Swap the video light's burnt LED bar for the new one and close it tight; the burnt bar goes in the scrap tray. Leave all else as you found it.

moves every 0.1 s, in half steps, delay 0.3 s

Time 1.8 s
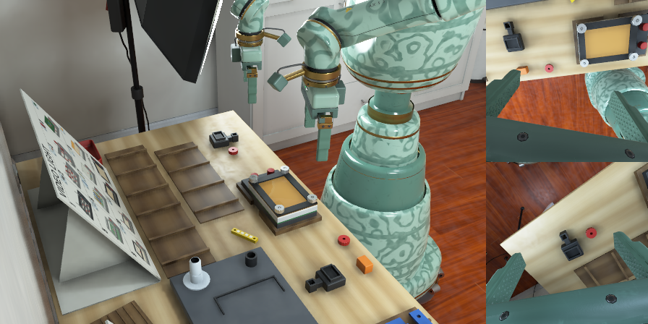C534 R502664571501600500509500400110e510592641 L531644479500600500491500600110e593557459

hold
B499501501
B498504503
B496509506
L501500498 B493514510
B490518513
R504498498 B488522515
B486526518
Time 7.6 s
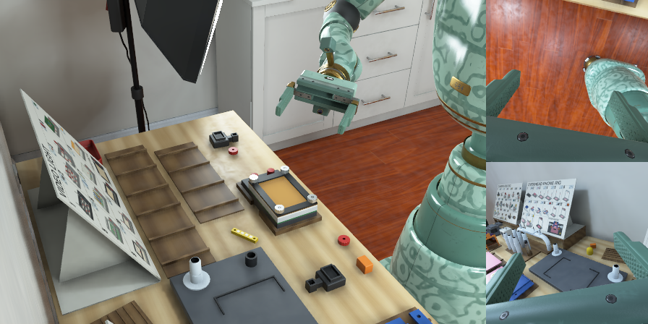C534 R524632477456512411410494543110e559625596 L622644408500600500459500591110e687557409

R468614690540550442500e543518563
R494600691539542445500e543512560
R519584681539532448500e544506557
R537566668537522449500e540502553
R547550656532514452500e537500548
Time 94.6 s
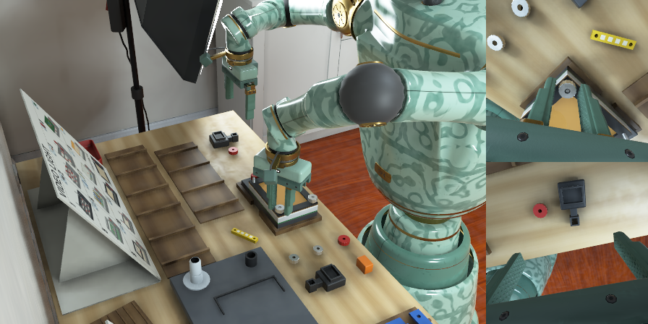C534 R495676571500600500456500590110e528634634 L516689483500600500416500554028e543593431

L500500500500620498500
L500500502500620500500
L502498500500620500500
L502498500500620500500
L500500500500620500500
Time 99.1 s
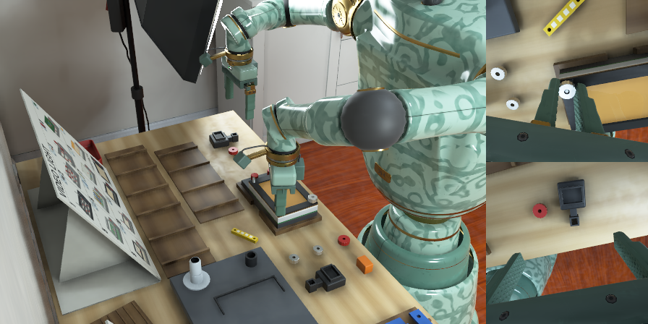C534 R495676571500600500456500590110e528634634 L515689483499600500497500600019e544599426

L505500497498458500500
hold
hold
L502498500500500500500
hold
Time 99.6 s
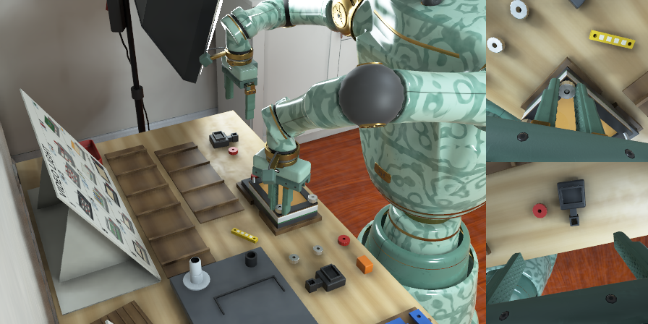C534 R495676571500600500456500590110e528634634 L515689483500600500417500555019e543593431

hold
hold
L502498499500502500515
L502498499500502500509
hold
L500500500500500500500
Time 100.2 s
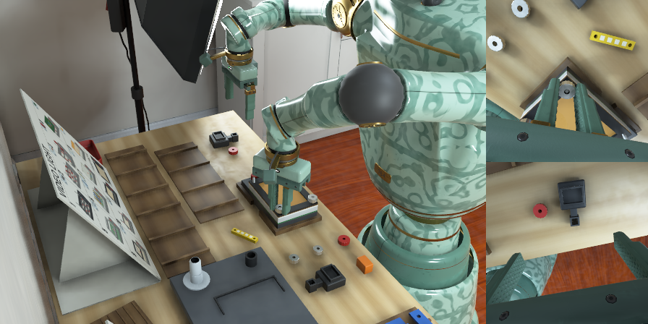C534 R495676571500600500456500590110e528634634 L515689483500600500415500553019e543593431

L500500500500506500500
L502500500500546500500
L502500499500592500500
L502500500500616500500
L502500500500620500500
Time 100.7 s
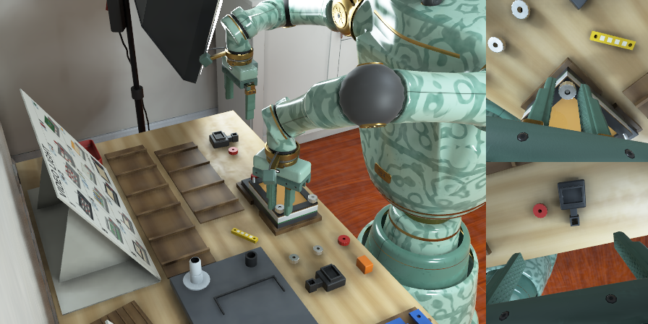C534 R495676571500600500456500590110e528634634 L516689483500600500417500555028e543593431

L502500500500620500500
L500500500499620498500
L500500500498620500500
L500500500500620500500
L502498500500622500500
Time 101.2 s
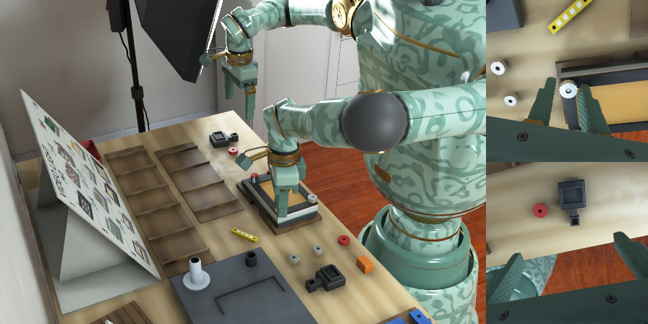C534 R495676571500600500456500590110e528634634 L516689483499600500501500600028e544601425

L502498500500620500500
L500500502500620500500
L500500502500620500500
L500500500500620500500
L500498498500620500500
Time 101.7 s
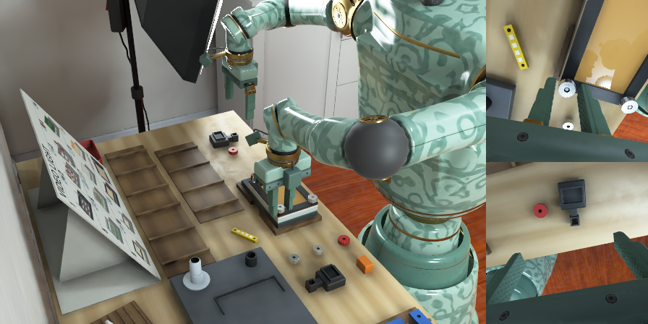C534 R495676571500600500456500590110e528634634 L516689483499600500590500543028e545610421

L502500500498620500500
L502500500498620500500
L500498500500620500500
L500498500500620500500
L502500500500620500500
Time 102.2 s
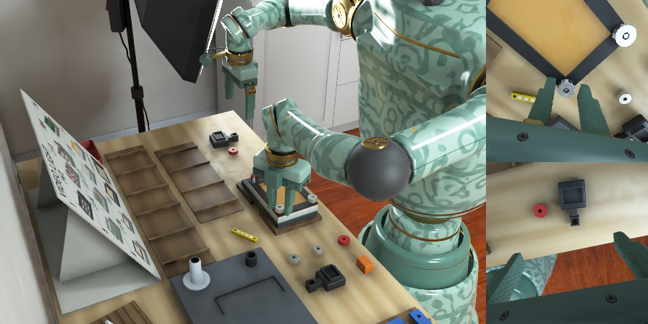C534 R495676571500600500456500590110e528634634 L516689483500600500578500437028e547618420

L500500500500620500500
L500500500500620500500
L500500500500616500482
L500500500500576500500
L500498500500530500500
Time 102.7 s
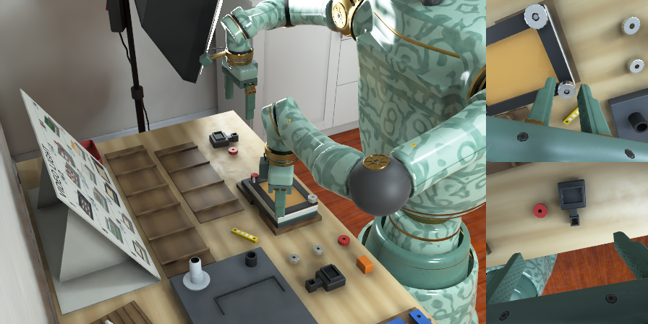C534 R495676571500600500456500590110e528634634 L516689483501600500478500402028e548625419

hold
L502498500500494500500
L502498500500454500500
L502498500500408500500
L502500500500384500500
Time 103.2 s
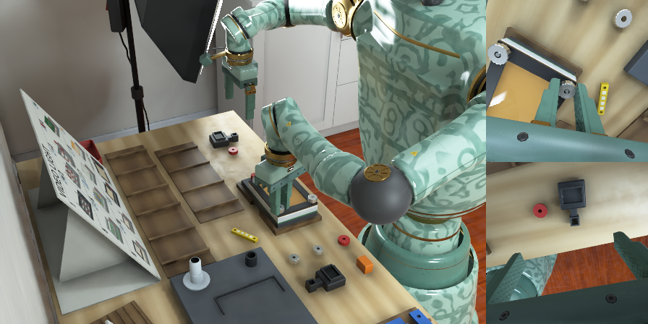C534 R495676571500600500456500590110e528634634 L516689483501600500429500430019e549629419

L502500500500380500500
L502500500500380502500e496480499
L502500500500380502500
L502500499500380500500
L502500499500380500500
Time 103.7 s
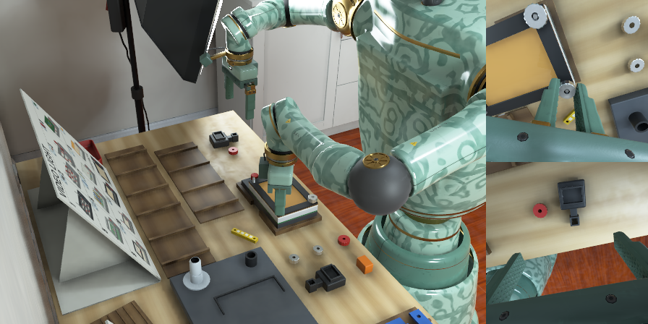C534 R495676571500600500456500590110e528634634 L516689483501600500488500401019e548623419

L502500499500380500500
L502500499500380500500
L502500499500380500500
L502500499500380500500
L502500499500380500500
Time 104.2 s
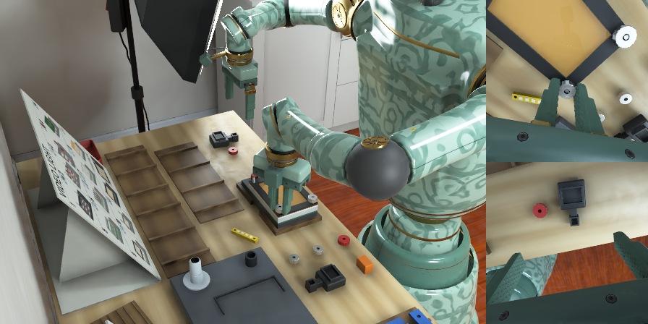C534 R495676571500600500456500590110e528634634 L516689483500600500590500456019e546617420

L502500499500380500500
L502500499498380500500
L502500499498380500500
L502500499500378500500
L502500499500380500500
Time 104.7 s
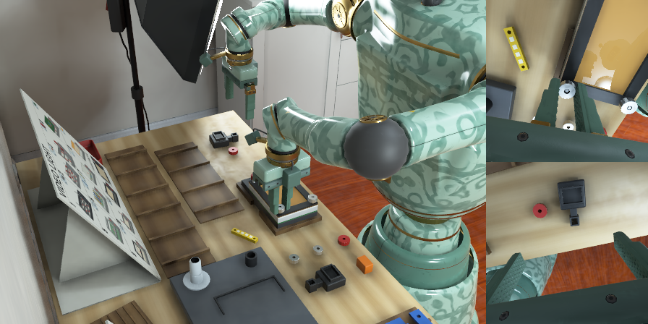C534 R495676571500600500456500590110e528634634 L516689483499600501579500561019e545608422

L502500499500380500500
L503500497498380500500
L503500497498380500500
L503500497498384500500
L503500497498424500500
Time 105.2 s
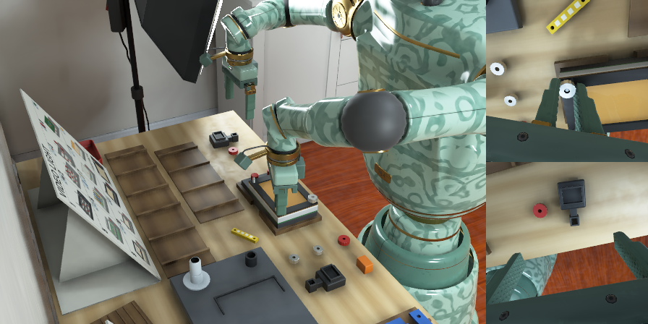C534 R495676571500600500456500590110e528634634 L516689483500600500479500598019e544599426

L503500497498470500500
hold
hold
L502500500500500500500
hold
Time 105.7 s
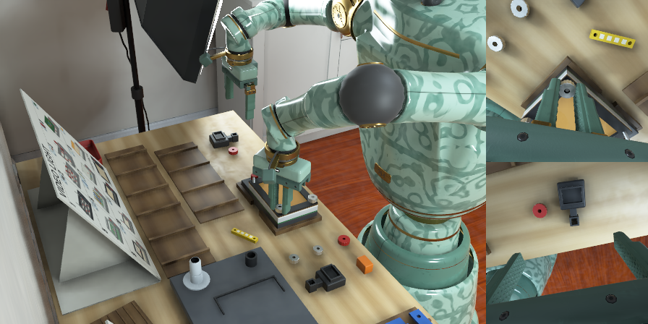C534 R495676571500600500456500590110e528634634 L516689483500600500416500554019e543593431

hold
hold
L502498500500500500500
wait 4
L500500500500500500514
L500500500500500500510
hold
hold
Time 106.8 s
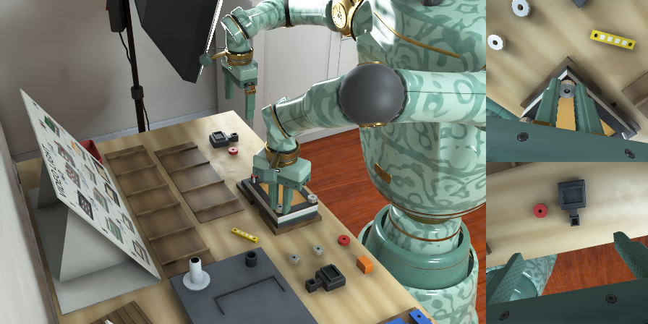C534 R495676571500600500456500590110e528634634 L516689483500600500415500553018e543593431

L502498499498528500500
L503498497498574500500
L502500499500604500500
L500500498500612500500
L500500500500614500500
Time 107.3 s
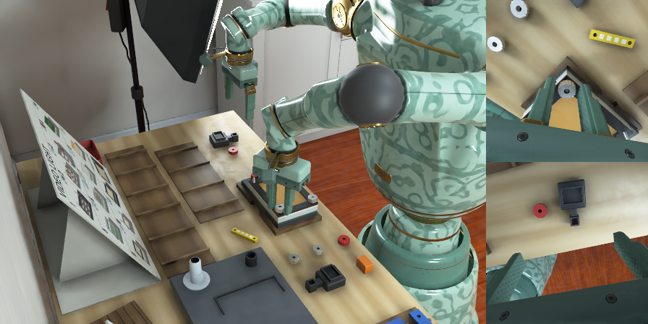C534 R495676571500600500456500590110e528634634 L516689483500600500420500560028e543593430

L500500502500614500500
L501500502500614498500
L502498500500614498500
L500500498500614500500
L500500500500614500500
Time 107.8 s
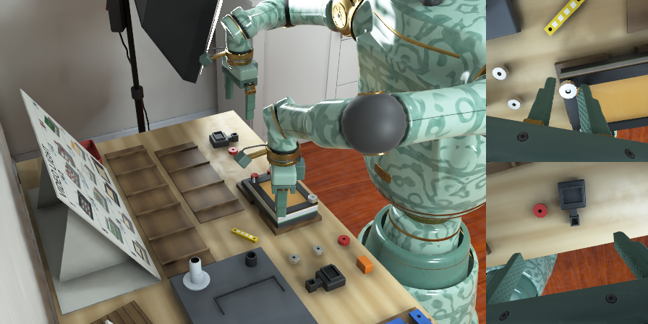C534 R495676571500600500456500590110e528634634 L516689483499600500508500600029e544602425

L500498500500614500500
L502498500500612500500
L502500500500612500500
L500500500500614500500
L500500500500614500500
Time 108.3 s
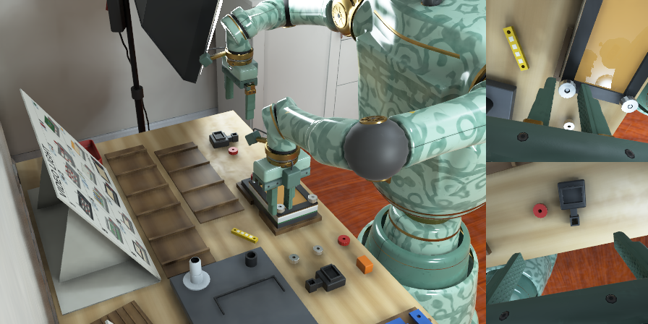C534 R495676571500600500456500590110e528634634 L516689483500600500591500541029e545610421

L502500500500614500500
L502500500500614500500
L500498502500614500500
L500498502500614500500
L500500500500614500500
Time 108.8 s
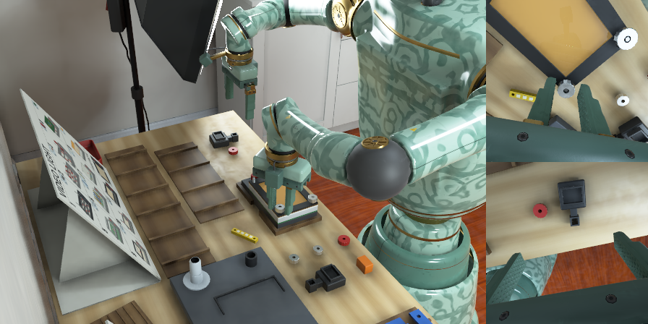C534 R495676571500600500456500590110e528634634 L516689483501600501581500441029e547618419

L500500498500612500500
L500500500500612500500
L500500500500614500500
L502498500500614500500
L502498500500614500500
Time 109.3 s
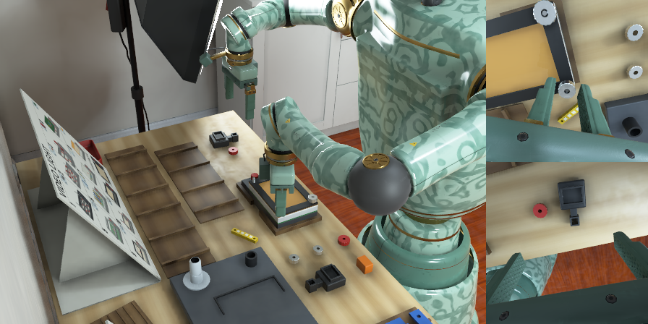C534 R495676571500600500456500590110e528634634 L516689483501600500489500401028e548625419

L500500500500614500500
L500500500500588500500
L500500500500542500500
hold
hold
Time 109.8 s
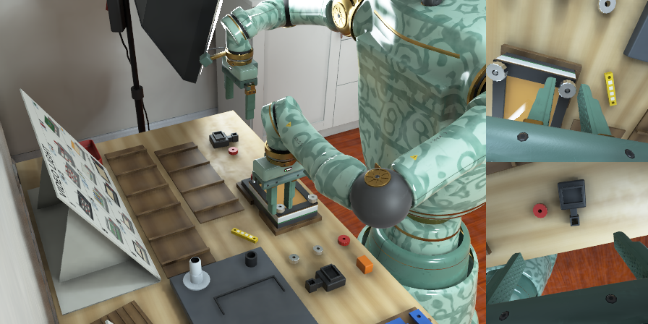C534 R495676571500600500456500590110e528634634 L516689483501600499408500461028e550632420

L502498500500500500481
hold
hold
hold
L502498500500492500500
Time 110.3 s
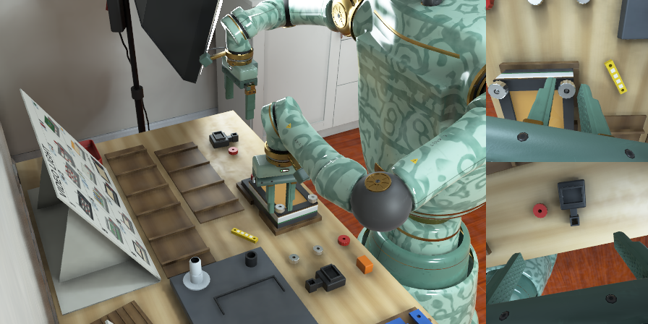C534 R495676571500600500456500590110e528634634 L516689483500600499402500479020e550633420

L502498500500450500500
L502498500500404500500
L502498500500384500500
L502498500500380502500e497478497
L502500500500380502500
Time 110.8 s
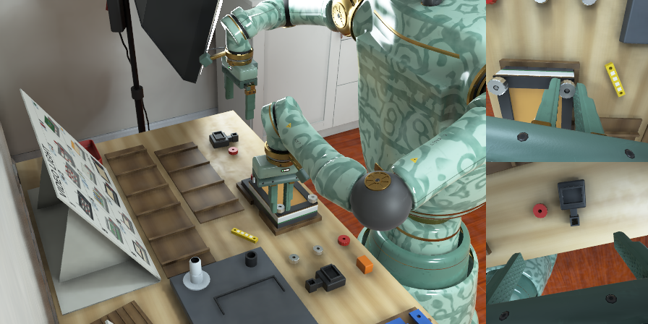C534 R495676571500600500456500590110e528634634 L516689483501600499406500465018e550632420

L502500500500380502500
L502500500500378500500
L502500500500378500500
L502500500500380500500
L502500500500380500500
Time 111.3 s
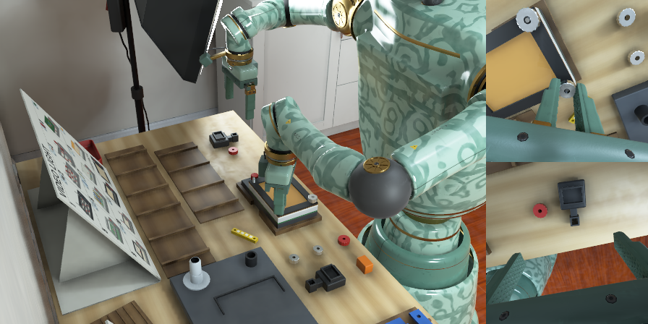C534 R495676571500600500456500590110e528634634 L516689483500600500489500401018e548625419

L502500500500380500500
L502500500500380502500
L502500499500378502500
L502500499500378500500
L502500499500380500500
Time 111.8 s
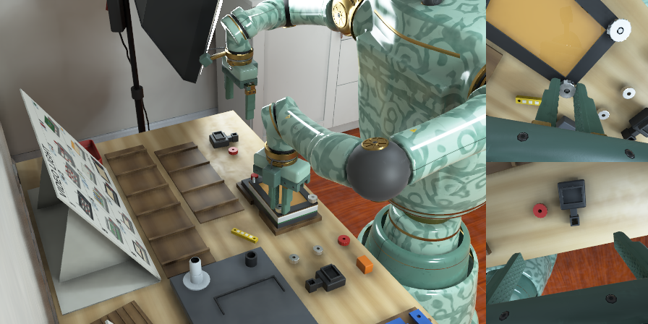C534 R495676571500600500456500590110e528634634 L516689483500600501585500447018e547617420

L502500499500380500500
L502500499500378500500
L502500499500378500500
L502500499500380500500
L502500499500380500500
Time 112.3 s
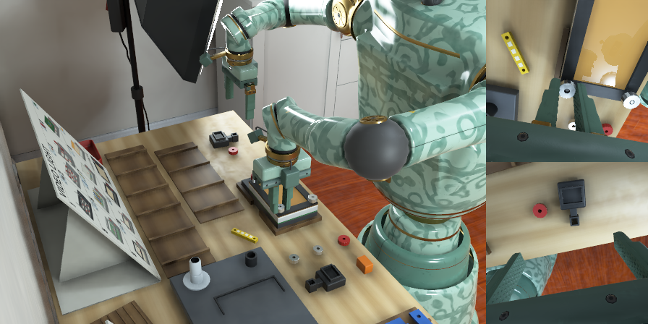C534 R495676571500600500456500590110e528634634 L516689483500600500584500554018e545609422

L502500499498380500500
L502500499498378500500
L502500499500378500500
L502500499500388502500
L502496499498430500500
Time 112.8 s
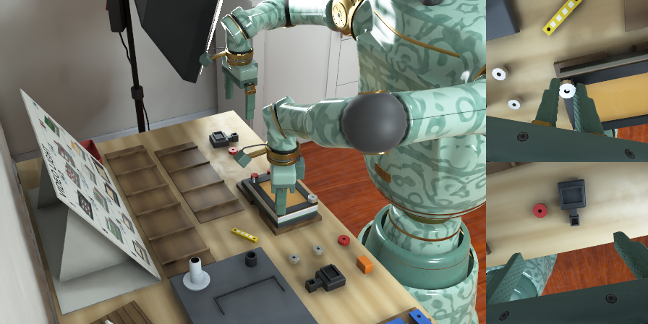C534 R495676571500600500456500590110e528634634 L516689483500600500488500599018e544600426

L502490499498480500500
L502484499500526500500
L502482499500554500500
L502488499500544500500
hold
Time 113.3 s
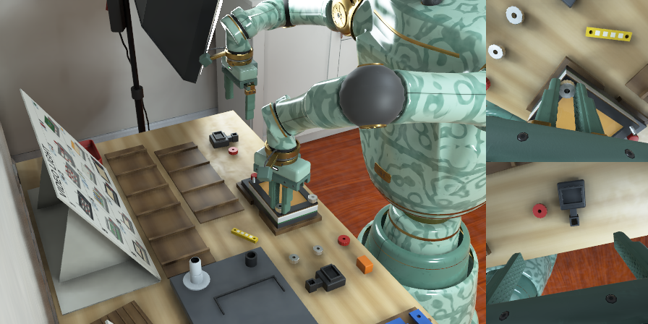C534 R495676571500600500456500590110e528634634 L516688483500600500423500564018e544593430

hold
L500500500
L500496498500504500500
L503480488500526500500
L506466477500550500500
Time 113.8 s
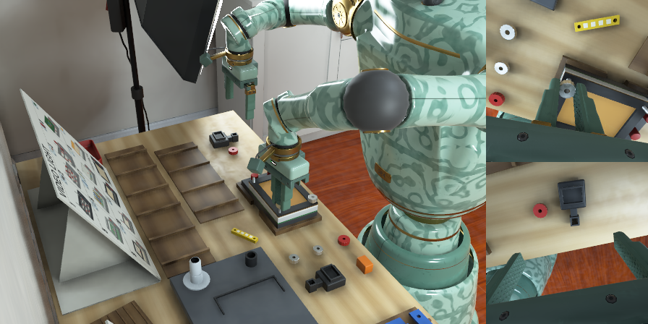C534 R495676571500600500456500590110e528634634 L516686483499600500443500582018e544593428

L509472463500574498500
L512490454499590498500
L513506448498596500500
L513518448500598500500
L510536459500598500500
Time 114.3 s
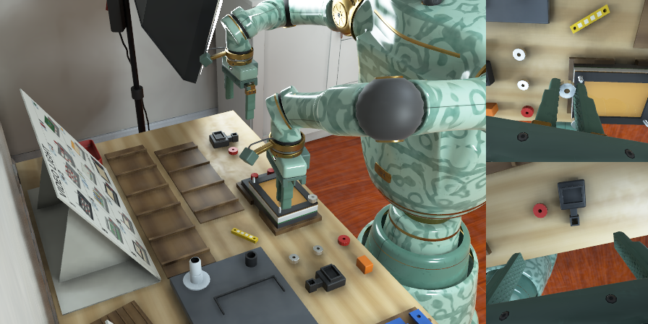C534 R495676571500600500456500590110e528634634 L517680477500600500482500598018e548593421

L507550473500598500500
L503558488498590500500
L500558498500578500500
L500546500500558500500
L502534500500538502500
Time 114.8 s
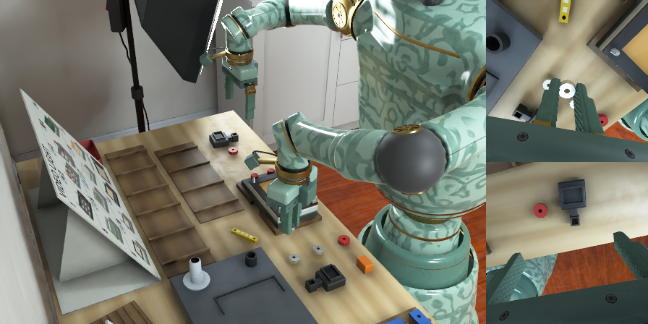C534 R495676571500600500456500590110e528634634 L520689466500600501566500575018e554606409

L502524500500518502500
L501520502
L500512500
L500504500500500500516
L500500500
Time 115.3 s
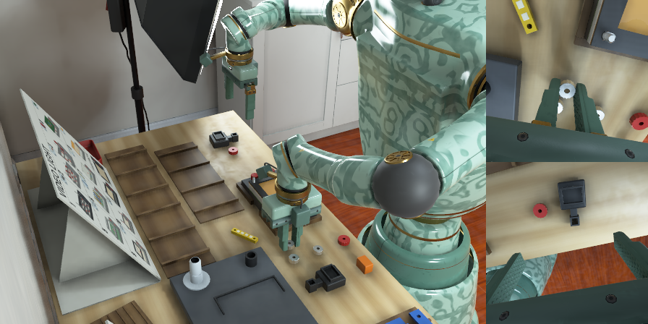C534 R495676571500600500456500590110e528634634 L520699466500600500590500544018e554617409

hold
hold
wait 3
L500478500500542500500
L500456500500586500500
L502444500500606500500
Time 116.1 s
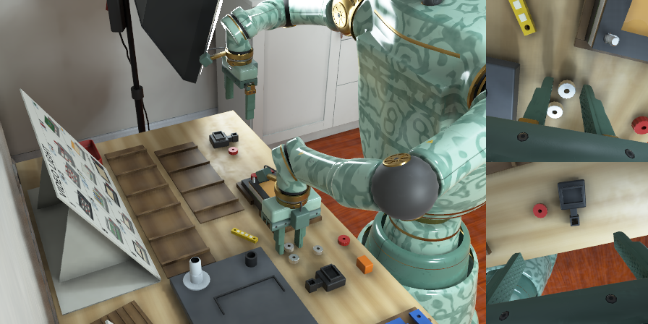C534 R495676571500600500456500590110e528634634 L520701466500600500590500544034e554618409

L502446500500608498500
L501446502500608498500
L504448507500608500500
L509458515500610500500
L513470522500610500500
